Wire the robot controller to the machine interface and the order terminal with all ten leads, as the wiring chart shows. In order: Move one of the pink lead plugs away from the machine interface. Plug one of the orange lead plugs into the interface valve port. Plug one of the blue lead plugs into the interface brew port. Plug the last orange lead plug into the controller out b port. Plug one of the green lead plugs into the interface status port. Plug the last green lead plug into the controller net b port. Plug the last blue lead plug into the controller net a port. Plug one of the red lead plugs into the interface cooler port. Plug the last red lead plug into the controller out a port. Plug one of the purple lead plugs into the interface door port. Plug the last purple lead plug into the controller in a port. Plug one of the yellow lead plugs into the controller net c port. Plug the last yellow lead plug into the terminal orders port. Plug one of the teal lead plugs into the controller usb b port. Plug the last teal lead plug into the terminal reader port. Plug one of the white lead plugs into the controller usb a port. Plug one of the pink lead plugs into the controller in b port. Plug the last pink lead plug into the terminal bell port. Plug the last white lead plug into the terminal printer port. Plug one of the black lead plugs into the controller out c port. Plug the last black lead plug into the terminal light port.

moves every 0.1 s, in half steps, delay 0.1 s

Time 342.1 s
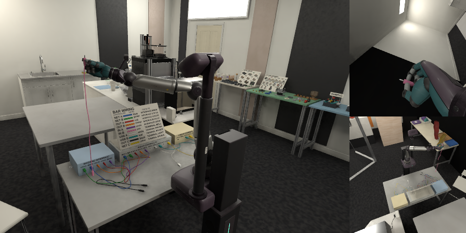C521 R395531519434462435430500571001t518534606i520555608m507545562r490543555l478542551e537566536

B480450500
B481450500
B484457500
B488469500
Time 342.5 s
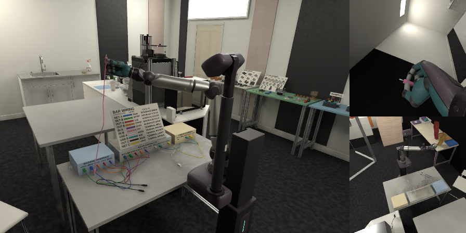C521 R419530527434462435430500571001t518534606i520555608m507545562r490543555l478542551e558566543

B494484499
hold
hold
hold
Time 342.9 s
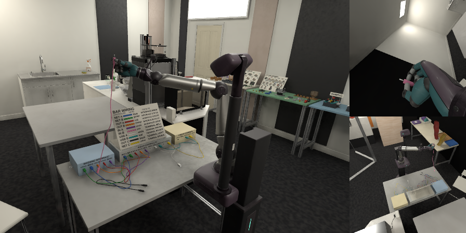C521 R422530528434463435430500571001t518534606i520555608m507545562r490543555l478542551e562566544

hold
hold
hold
hold
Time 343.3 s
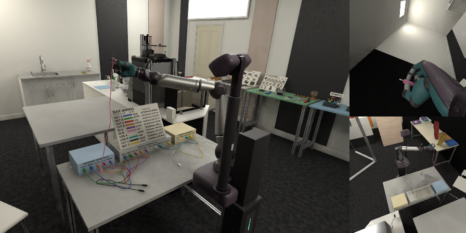C521 R422530528434462435430500571001t518534606i520555608m507545562r490543555l478542551e562566544

hold
hold
hold
hold
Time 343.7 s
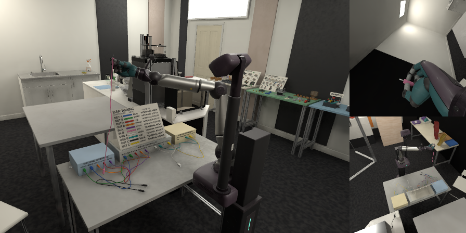C521 R422530528434462435430500571001t518534606i520555608m507545562r490543555l478542551e562566544

hold
hold
hold
hold
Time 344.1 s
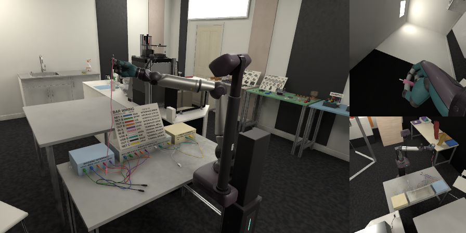C521 R422530528434462435430500571001t518534606i520555608m507545562r490543555l478542551e562566544

hold
R506498501
R516500512500502500500t502506497
R529500527501504498500
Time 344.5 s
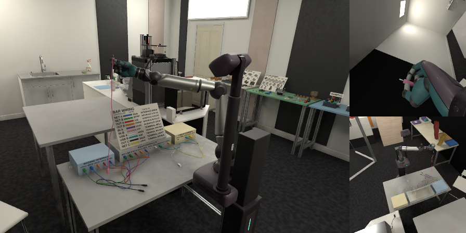C521 R422530529434462435430500571001t518534606i520555608m507545562r490543555l478542551e563566544

R545500545503506499500
R556500559503506497500
R563502564503506497500e559502530
R566504566503506497500t501507497e564506538
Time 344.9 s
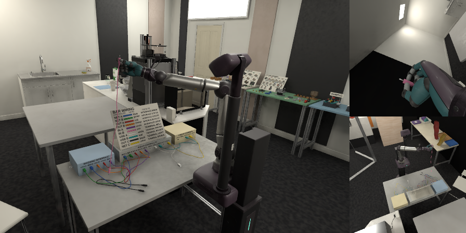C521 R430531538431465437433500574001t518534606i520555608m507545562r490543555l478542551e572565546

R572504569503508497500t501509496i501490494e569512547
R580504575504510495500t501511495i501489493e576522559
R589504583504510495500t502513493i502487491
R599506592504510495500t502514492i501486490
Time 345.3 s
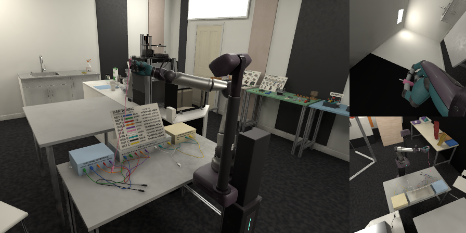C521 R443533552426468441437501578001t518534606i520555608m507545562r490543555l478542551e585569556

R608508594506512496500t503516491i502485489
R615508595506512496500
R620508593505512494500e586602610
R624508595505512494500i503485490
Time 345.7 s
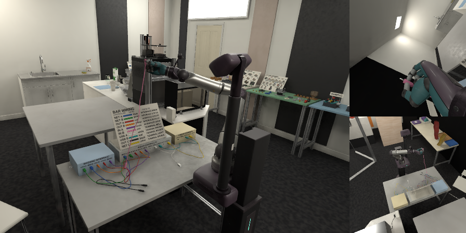C521 R462535570421472446444500583000t519535606i519555608m507545562r490543555l478542551e601583575

R627508592505512494500
R632506586505512494500e573606560
R637504576505512494500e572596540
R640502569503512493500e571588524
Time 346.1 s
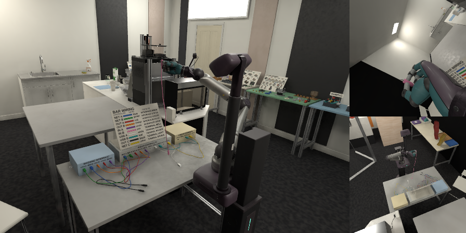C521 R485536587415477452451500587000t519535606i519555608m507545562r490543555l478542551e615601587

R639504567503510493500e564582514
R636506567503510493500e558576507
R636510567503512493500e567560485
R639514567503512493500e577540458
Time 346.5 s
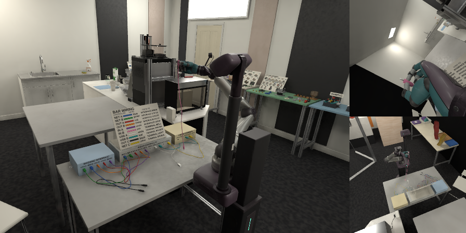C521 R510538600411482458457500590000t519535606i519555608m507545562r490543555l478542551e627615588

R642514564503512493500e574540455
R644512560505512494500e560538462
R642508559504512491500e551532462
R641504557504512491500e547518456
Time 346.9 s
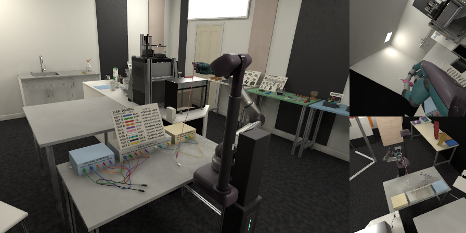C521 R535540612407486465465500594000t519535606i519555608m507545562r490543555l478542551e639622580

R642502555503512493500e544512452
R643506553503514493500e537510458
R639510556502514490500e527508466
R633510555502514490500t501511494i502488492e517506477
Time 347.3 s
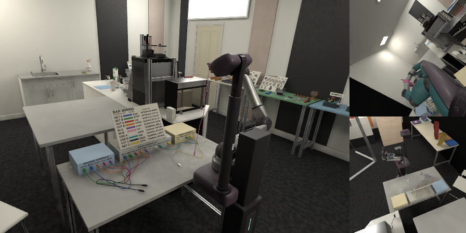C521 R561542623404492473473500596000t519535606i519555608m507545562r490543555l478542551e646624572

R621510554502512492500t501512493i502487491e509500486
R604508551501512494500t501514492i503486490e503496493
R586504542503510495500t501515491i503485489e499492497
R568500534503508495500e496488500
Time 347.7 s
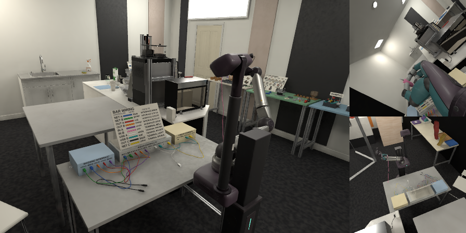C521 R581544633402496480480500598000t519535606i519555608m507545562r490543555l478542551e647624571

R558500527502506496500e496488500
R554506525500506496500t500511494i502488492
R551516524500506496500t500506497i501492495l500500499
R545526523
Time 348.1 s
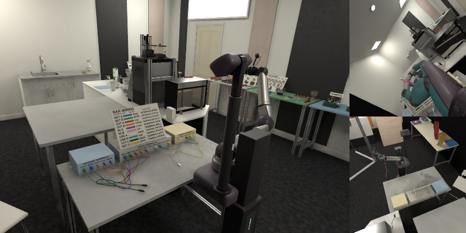C521 R592545639401499483483500599001t519535606i520555608m507545562r490543555l478542551e646622571

R528522515
R513512506500502500500i502493495
hold
R497500497
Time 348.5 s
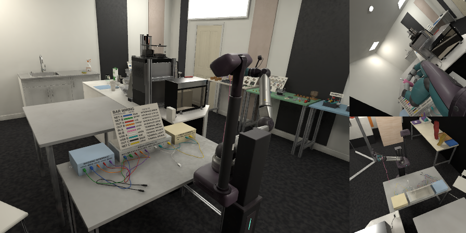C521 R596548641401499485485500599001t519534606i519555608m507545562r490543555l478542550e647624571

hold
hold
hold
R497498497
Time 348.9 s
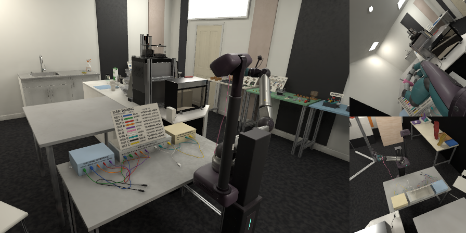C521 R595548641401499485485500599001t519534606i520555608m507545562r490543555l478542550e647624571

R494498495
hold
hold
hold
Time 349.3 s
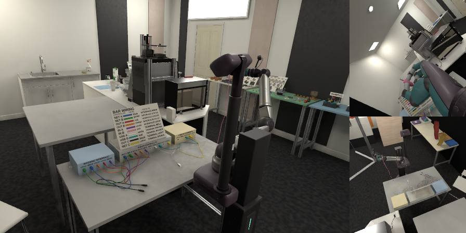C521 R595548641401499485485500599001t519534606i520555608m507545562r490543555l478542550e647624570

hold
hold
hold
R502530501
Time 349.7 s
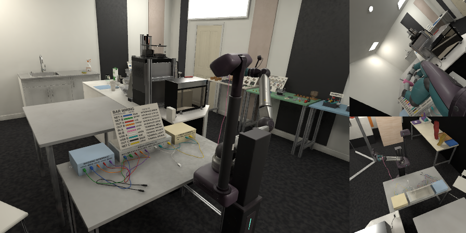C521 R595548641401499485485500599001t519534606i520555608m507545562r490543555l478542550e647624570

R499558502501500498500
R470568499
R431556492
R394550486e514544493
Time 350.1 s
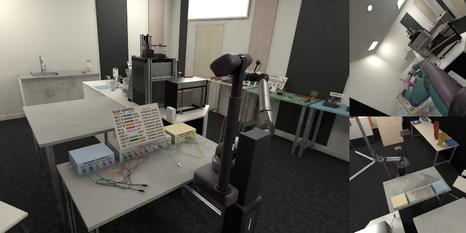C521 R590558641401500485485500599001t519534606i520555608m507545562r490543555l478542550e650633570

R378556483
R370558477
R367560474l500500501
R364560475501500498500t501508496i501491494e503514497
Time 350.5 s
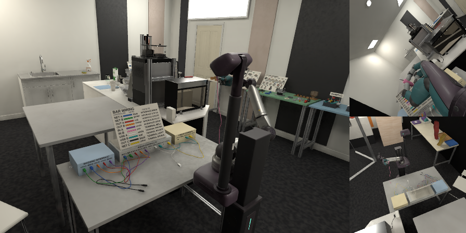C521 R568568638401500485485500599001t519534606i520555608m507545562r490543555l478542550e652640569

R363560476t500507497i500492495
R362564478t501509496i501490494
R363568476499500497500t501511495i501489493
R363572476t500509496i501490494e491464505
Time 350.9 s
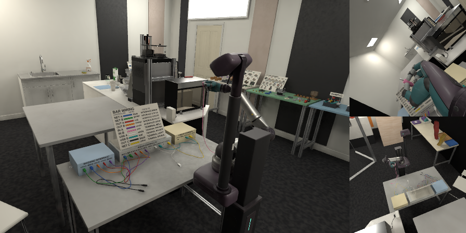C521 R544580634401501485485500599001t518534607i523555608m507545562r490543555l478542551e651639571

R365572477500502496500t501511494i498489492
R368572476t502513493i501488491
R376568478502500496500t502514492i502486490
R398560482502500496500t502516491i501485489e468398492
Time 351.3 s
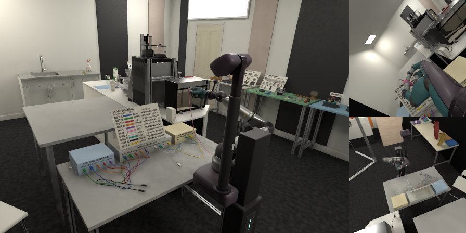C521 R520593630401503485485500599000t518535606i519555608m507545562r490543555l478542551e648627572

R424550487501502494500i503485490e467392480
R441544488e461386469
R448540489500502496500t502514493i503487491
R447544486500502496500t501509495i502491494l500500499
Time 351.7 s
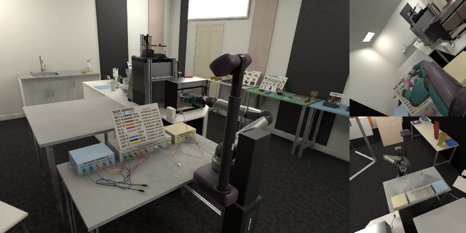C521 R507602628401506486486500599000t518535606i519555608m507545562r490543555l478542551e641607567

R447550486502504492500t501506497i502493496e379320418
R448556485500506491500t501507496l501500500e360342426
R449558487501508489500i500492495e363384448
R447570486501512487500t501508496i500491494e359408461
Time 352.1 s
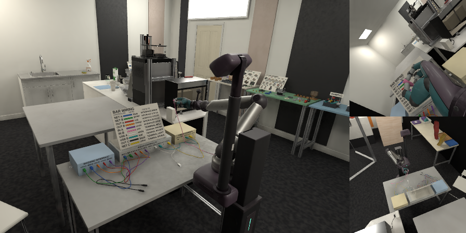C521 R497612626401511488488501599001t519534606i520555608m507545562r490543555l478542550e618579555

R445584486500514485500t501506497i500493495e354428472
R448590483499516482500t501508496i502491494e363446483
R459574488500514485500t501510495i502490494e397468490
R475554493500512487500t501512494i502488492e431484497
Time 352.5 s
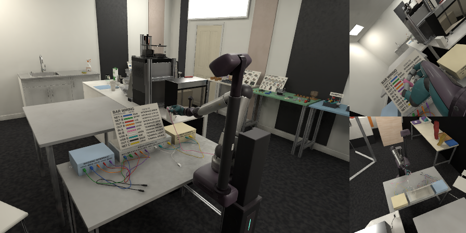C521 R488627623402520497497501600001t519534606i520555608m507545562r490543555l478542550e595569552

R485542495499510488500t501513493i501487491e453492501
R486538496499510488500t501512494i502488492
R485540495499510488500t500507497i501492495
R484542497499508488500i500493495e444494498
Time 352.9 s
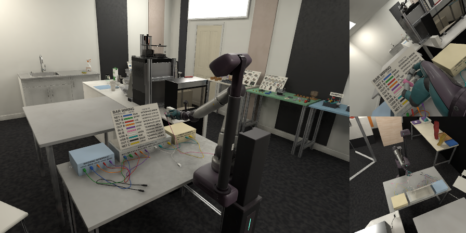C521 R485635623404527503503502600001t519534606i520555608m507545562r490543555l478542550e587567552

R486540496498508490500e430492485
R490534498499506493500e424490474
R493528497499506493500e427492468
R495526497499506493500e429494467
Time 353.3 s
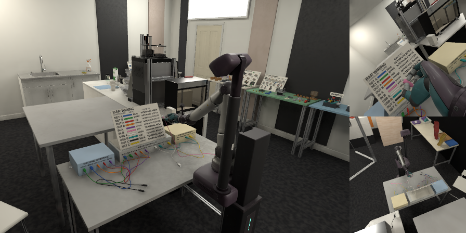C521 R482643623405532506507502600001t519534606i519555608m507545562r490543555l478542550e575566549

R497524497499506493500e432496466
R497524497499506493500e431500468
R497524497499506493500e430502465
R496526498499506493500e427506466
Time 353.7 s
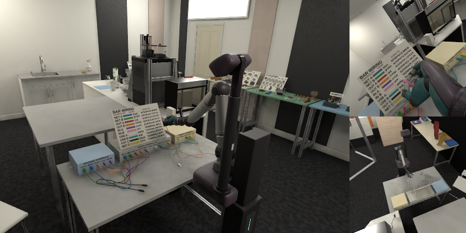C521 R481647623407536509511503599001t519534606i519555608m507545562r490543555l478542550e562566543

R496524498498506495500e426510464
R496524498498506495500e427514462
R496524498499506493500e427518462
R496530498500508491500e418524458
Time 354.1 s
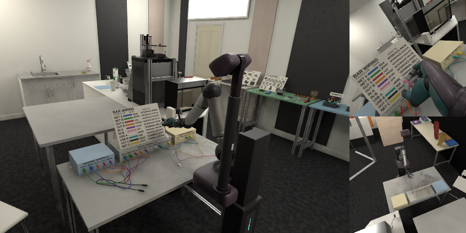C521 R480652623409540511514504599001t519534607i519555608m507545562r490543555l478542550e550568537

R496546500497512488500e392542443
R493562501496516485500e369562431
R492570503496518480500t500507496e364580426
R489584504493522477500e363598424
